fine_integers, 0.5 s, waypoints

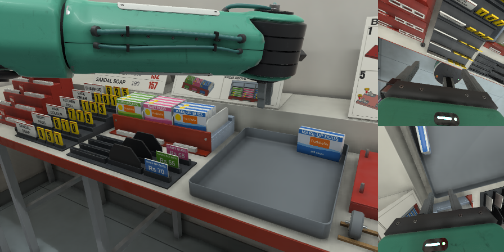R 636 -565 965, -7 3 -100, -95 30 8, 38. L 557 248 1102, 0 0 -100, 0 -100 0, 110. Base. Camera -194 -627 1226, 87 32 -38, 33 -94 -5
63573,-56465,96451,18370,-25038,-1055,3781,55715,24830,110187,-31412,-4,28,11000,0,0,0

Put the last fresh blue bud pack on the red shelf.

60006,-72496,95556,18032,-25891,-45,3781,55714,24789,110199,-31412,-3,35,11000,1,12,0
